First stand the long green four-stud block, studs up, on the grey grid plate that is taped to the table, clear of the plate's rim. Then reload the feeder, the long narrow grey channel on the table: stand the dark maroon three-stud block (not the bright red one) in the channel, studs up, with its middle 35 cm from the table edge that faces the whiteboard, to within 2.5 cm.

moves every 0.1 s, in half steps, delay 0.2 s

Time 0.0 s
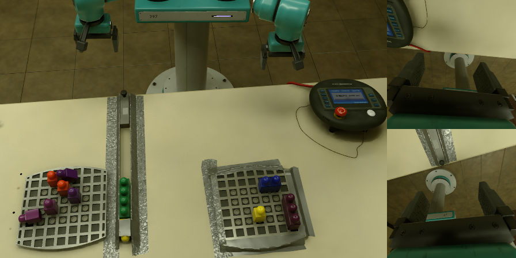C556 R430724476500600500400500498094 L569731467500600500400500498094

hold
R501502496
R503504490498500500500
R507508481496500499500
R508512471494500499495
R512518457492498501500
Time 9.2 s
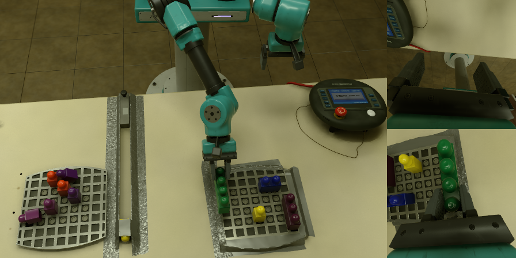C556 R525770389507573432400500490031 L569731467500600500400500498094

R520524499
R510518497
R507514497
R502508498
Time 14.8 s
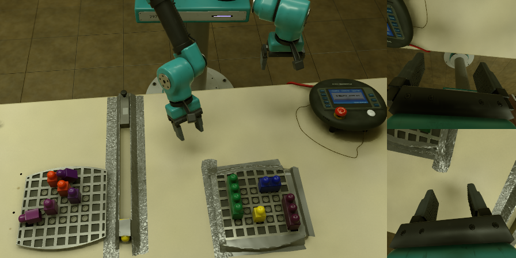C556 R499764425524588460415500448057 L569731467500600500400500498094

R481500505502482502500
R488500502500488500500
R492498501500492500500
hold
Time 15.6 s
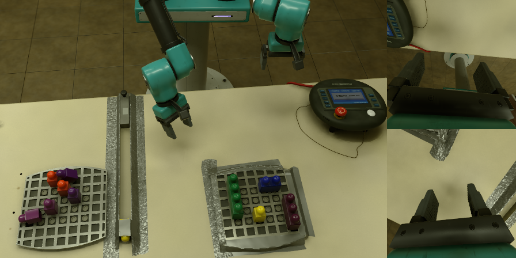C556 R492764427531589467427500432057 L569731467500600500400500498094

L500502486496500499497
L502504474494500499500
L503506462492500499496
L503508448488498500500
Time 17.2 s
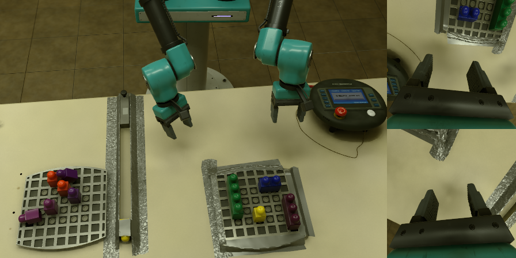C556 R493764427531589467427500432057 L571743422502593464400500495066

L504532432480498499496
L505536434480498499500
L503540436480500499497
L505544438480500499500
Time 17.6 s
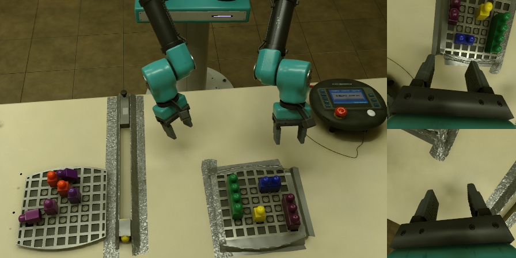C556 R493764427531589467427500432057 L572750407503587451400500494059

L505546438480498497500
L504546442480498497500
L503542448482498499496
L504534460486500500500
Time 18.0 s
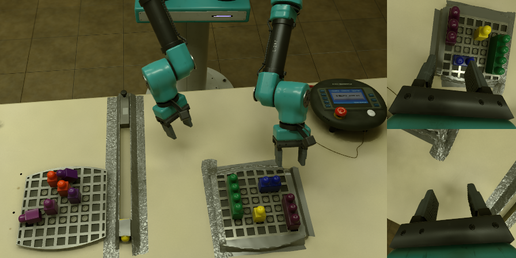C556 R493764427531589467427500432057 L573759393505579439400500493056

L503528468490500501500
L503520478492500499500
L502512486494500499500
hold
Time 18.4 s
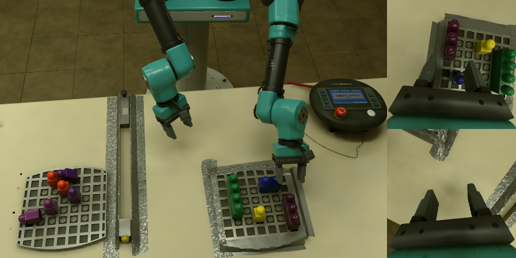C556 R493764427531589467427500432057 L573767384505573431400500492052

hold
hold
hold
L500502498
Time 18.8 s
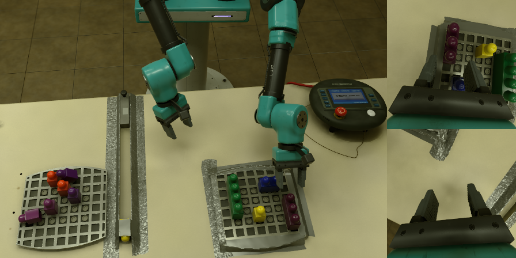C556 R492764427531589467427500432057 L574769382505571430400500492052

L501504496
L501504494498500500500
L501504490
L501506490498498500500
L499508490
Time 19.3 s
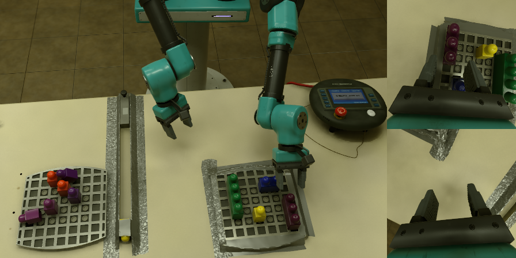C556 R492764427531589467427500432057 L574769382505570429400500492052

L503506490498500500500
L501508492
L501506490498500500500
L499506490496500499500
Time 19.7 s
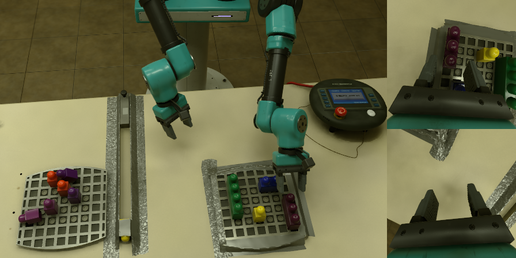C556 R492764427531589467427500432057 L574771379506569428400500492052

L501506490
L501510492
L499508492498500500500
L501506492
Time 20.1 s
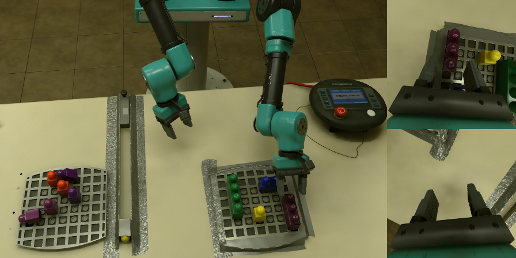C556 R493764427531589467427500432057 L575772378506568427400500492052

L503508492
L499510492
L501508490498500500500
L501510492
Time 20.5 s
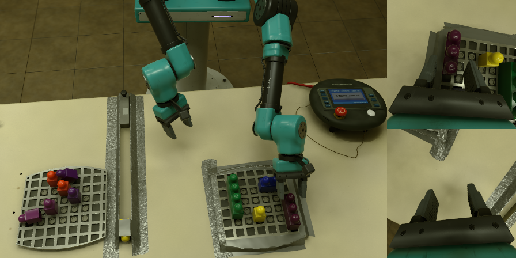C556 R493764427531589467427500432057 L575774376506567426400500492052

L503510492
L501510492
L499508494498500500500
L501506496
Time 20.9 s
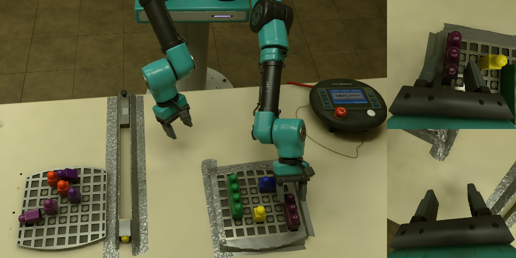C556 R493764427531589467427500432057 L575776374506567426400500492052

hold
hold
hold
L500500500500500500460
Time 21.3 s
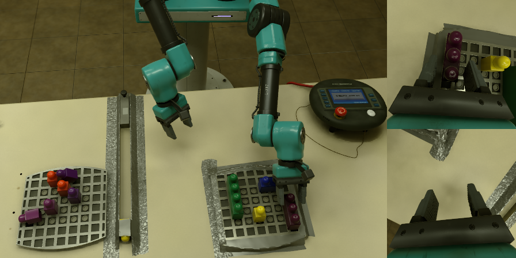C556 R493764427531589467427500432057 L575778373506566425400500492052

L500500500500500500460
L500500500500500500460
L500500500500500500461
hold
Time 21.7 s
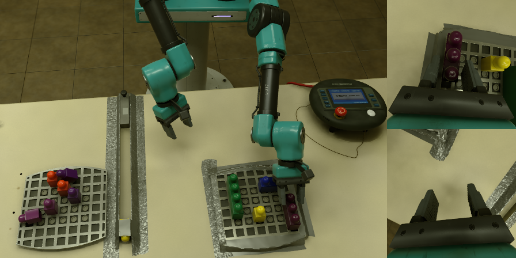C556 R493764427531589467427500432057 L575777373506566425400500492039

hold
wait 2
L500496500
L500490500
L500482500
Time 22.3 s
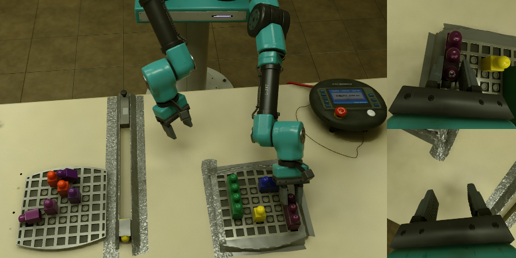C556 R493764427531589467427500432057 L575777373506566425400500492031

L500476500
L500466500
L500458502
L499452504
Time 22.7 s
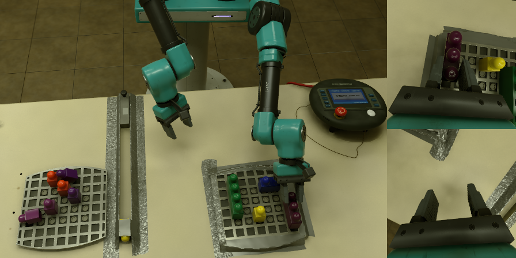C556 R493764427531589467427500432057 L575774373506566425400500492031

L499450506502500500500
L499450510502502500500
L498458512502502500500
L500466512504502501500
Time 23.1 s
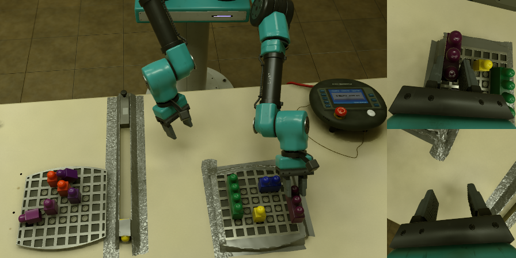C556 R493764427531589467427500432057 L575764374506566426400500492031

L499472510
L499480506502502500500
L499490504
hold
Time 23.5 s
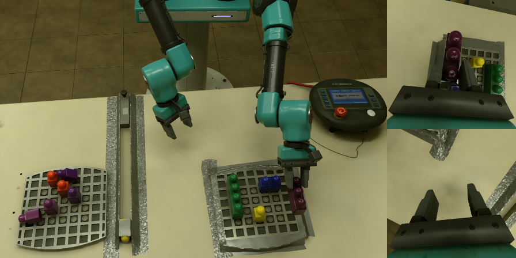C556 R492764427531589467427500432057 L575756376505568427400500493031

hold
hold
R498500500500498500500 L497500504500502500500
L495500507500504500500
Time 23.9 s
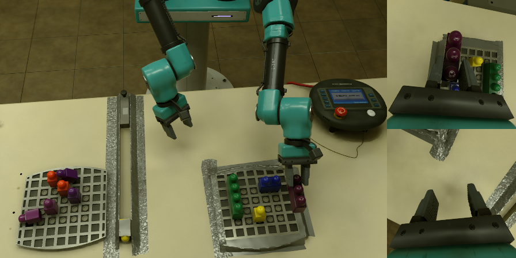C556 R493764427531589467427500432057 L575755377504568427400500494031

R496500501500496498500 L492500513500508500500
R493500503498494498500 L487502520502512500500
R490498503498492500500 L482502528502516500500
R490498503498490500500 L477500533502520500500
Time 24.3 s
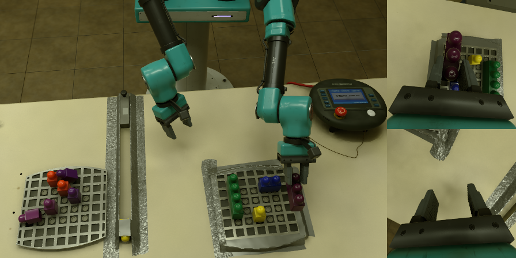C556 R492764427532589468428500430057 L574755378502568427400500497031

R488500502498488498500 L472500538504524501500
R487502504500486498500 L470500542504526501500
R487500504500486498500 L470502542504528501500
R490498503498486498500 L470502540504526499500
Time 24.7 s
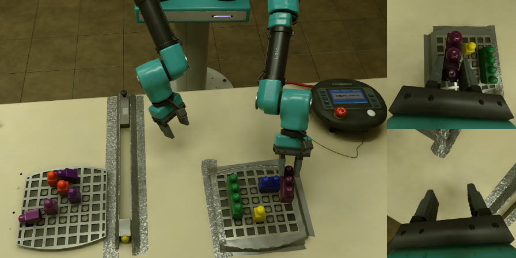C556 R490764428535588469434500425057 L569755385491569429401500512031

R490500503498486500500 L466502540502526498500
R491500505498486500500 L466500538502528500500
R491500505500486498500 L467502536502528500500
R492500503500486498500 L467500534502526500500
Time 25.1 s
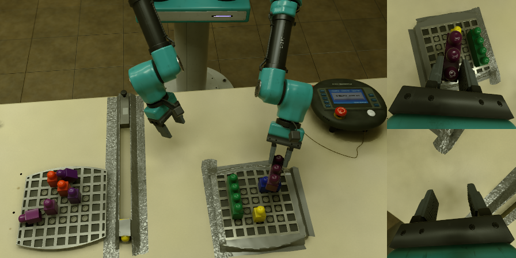C556 R487764429539588472442500418057 L562755394478571433405501531031

R493500503498486498500 L465502533502526500500
R495500503498486498500 L463502533500528500500
R495500503500488498500 L465502531500528500500
R495500503500486498500 L465504531502526500500
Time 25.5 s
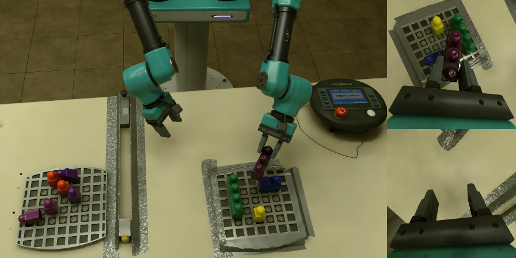C556 R486764430543587476452500413057 L555756402465571439413500550031

R496500501498486498500 L463506531502526502500
R498500500498486498500 L461508531500528502500
R500500502500486498500 L461510531500528500500
R502500502500486498500 L461512531500526500500
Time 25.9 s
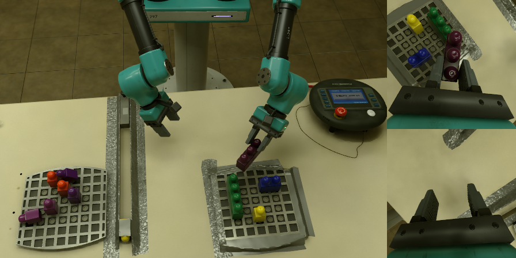C556 R485764430547586480461500408057 L546756409454571447425500566031

R502500500498486498500 L462512529500526502500
R502502500498488498500 L462512527500526502500
R500502502500488498500 L462512527500526502500
R500502502500486498500 L460514529500528502500
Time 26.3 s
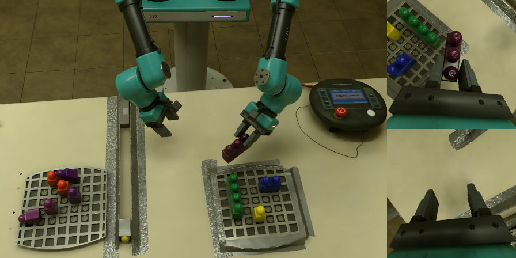C556 R485764430550585485471500404057 L538759415444571457440500580031

R502502500498486498500 L460516527500528502500
R502504500499486496500 L460516525500526502500
R502504502501486496500 L460516525500526502500
R502504502500486498500 L458518526500526502500
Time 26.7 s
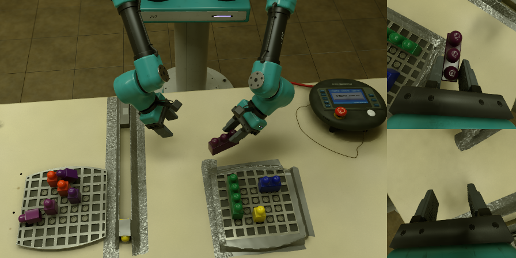C556 R485764431553584489481500402057 L529762422435570470458500591031

R504502501500486498500 L456518524499526504500
R504504501500488498500 L458518522499526504500
R506506503500488498500 L461518521500524502500
R506504503500488498500 L463516517500522502500
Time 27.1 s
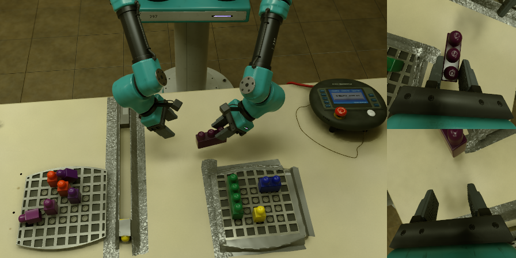C556 R486765431555583495491500400057 L520766427429568483476500597031

R504504501500490498500 L467514516499518504500
R502502500500494498500 L476510511499514504500
R502500500500496498500 L485506506500510502500
R502502500500496500500 L489506505
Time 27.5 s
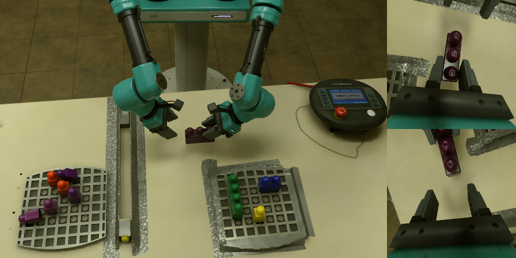C556 R487766431557582500500500400057 L512769431426567494493500600031

L493502503500502500500
hold
hold
hold
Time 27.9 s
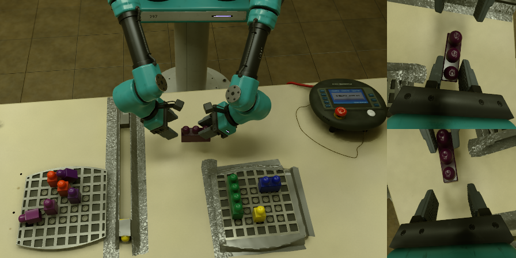C556 R487766431557582502502500400057 L509770432425566498497500600031

R502500500
R506502501
R514506500
R518510501
R526512500
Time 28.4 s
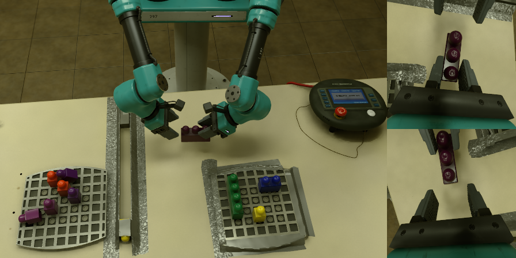C556 R488766431557582502502500400057 L509770432425566498497500600031

R530514500
R534516501
R532514501
R528512502
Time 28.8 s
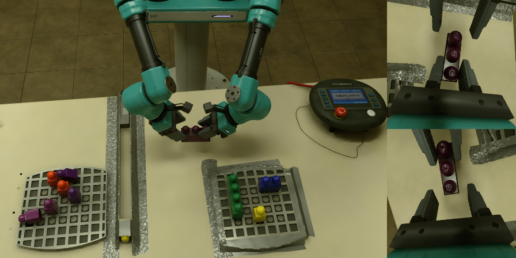C556 R494769432557582502502500400057 L509770432425566498497500600031

R522510501
R514508500
R510504499
hold
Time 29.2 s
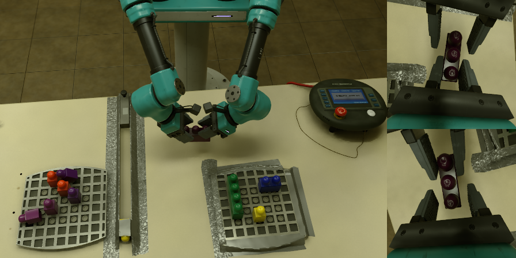C556 R500772432557582502502500400057 L509770432425566498497500600031

hold
hold
R500500500500500500460
R500500500500500500460
R500500500500500500460
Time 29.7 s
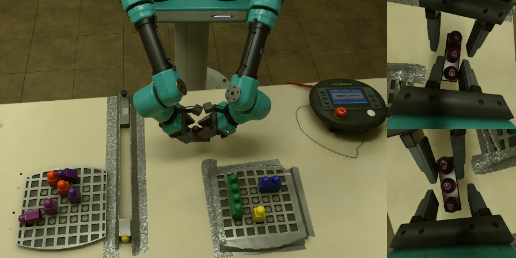C556 R500772432557582502502500400057 L509770432425566498497500600031

R500500500500500500460
R500500500500500500464
L500500500
hold
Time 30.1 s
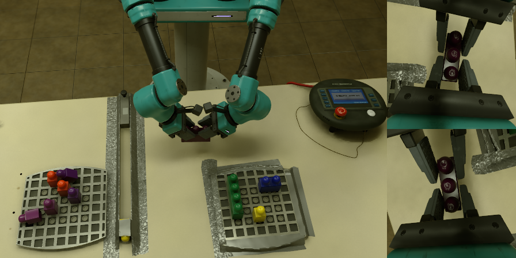C556 R500772432557582502502500400031 L509770432425566498497500600031

hold
L500500500500500500526
hold
hold
hold
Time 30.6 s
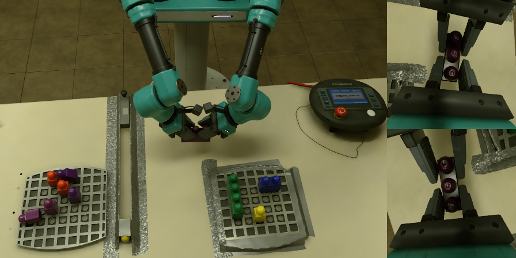C556 R500772432557582502502500400030 L509770432425566498497500600031

hold
hold
L502498500
L506494501
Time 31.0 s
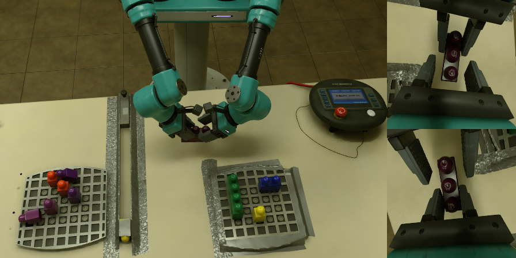C556 R500772432557582501502500400030 L509770432425566498497500600057

L514488500500500498506
L522482501501500496500
L528474500501500494510
L536466499501500492500
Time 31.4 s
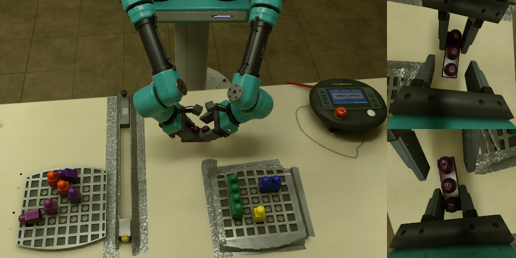C556 R500772432557582502502500400030 L511768432426567498497500600063

L542462500499500490507
L544464502500498488500
L546464503502494486506
L544468504502490486500
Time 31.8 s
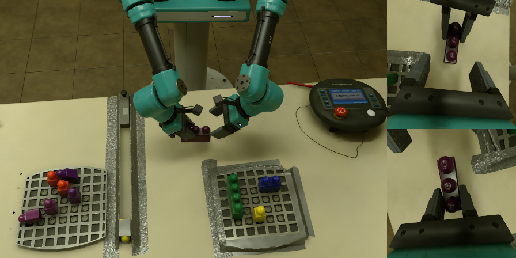C556 R500772432557582502502500400030 L520761432430572498497500600076

L542470504500486486506
L542472504500482484500
L538474505502480484503
L532480504504478486500
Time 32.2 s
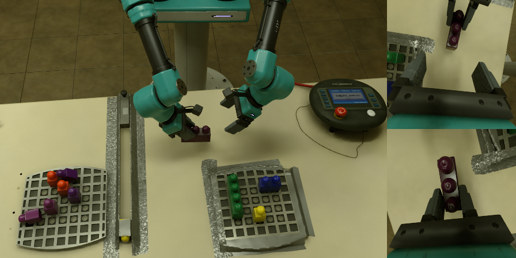C556 R500772432557582502502500400030 L529754433439579492488500599088

L526484504504480488500
L520488503502482488500
L512494502501486490503
L508496501501490494500
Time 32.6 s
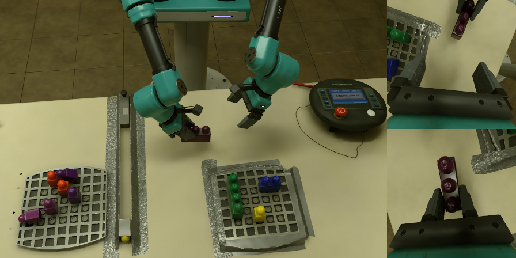C556 R500772432557582502502500400030 L536750434449585486473500596091

L506498503
hold
hold
hold
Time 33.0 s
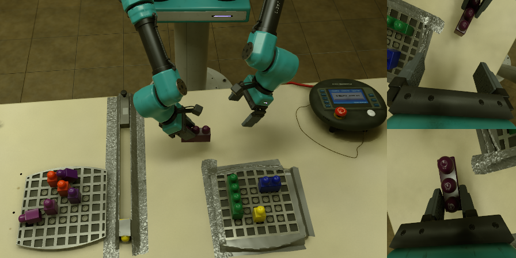C556 R500772432557582502502500400030 L538749434453587483467500594094

R496500499500502500500
R492500497500504500500
R485498492500508500500
R479494489500512502500
R472492484500518502500
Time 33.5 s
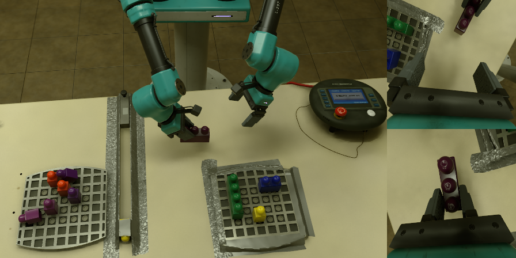C556 R499772431557582500500500400030 L538749434453587483467500594094

R467492479500522502500
R461492476500524502500
R459492474499524504500
R457492474499526504500
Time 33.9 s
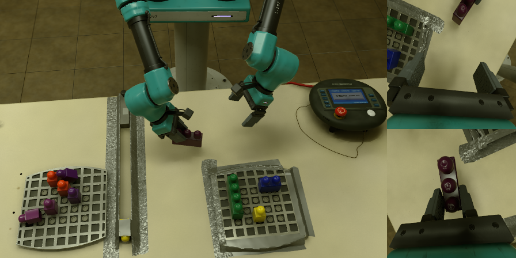C556 R493771427555583492486500401030 L538749434453587483467500594094

R457492474500526502500
R459494474502526502500
R462496472502526502500
R463496473500526502500
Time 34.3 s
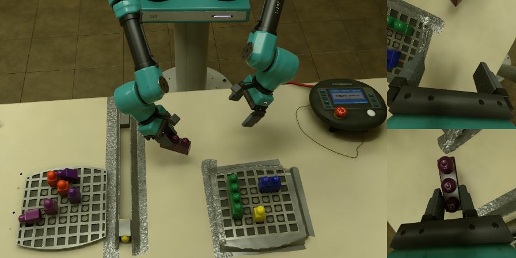C556 R483769421551584482467500406030 L538749434453587483467500594094

R463496473500528500500
R465496473500528500500
R467498473500526502500
R469498473500526502500
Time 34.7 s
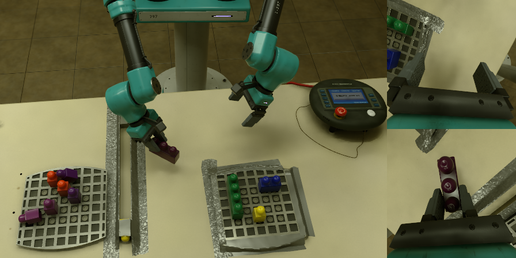C556 R475768415546585473448501414030 L538749434453587483467500594094

R470500471500526500500
R472500472498526500500
R472500472498528500500
R472500472498528498500
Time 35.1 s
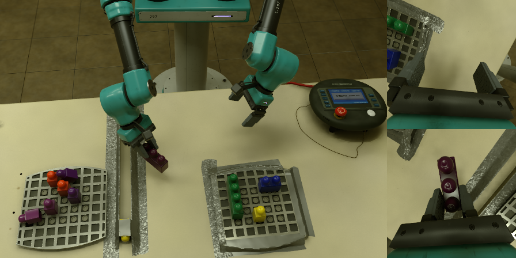C556 R469768409539585464432500426030 L538749434453587483467500594094

R474502470498528498500
R474502470498528500500
R474502470498528500500
R474502470496528499500
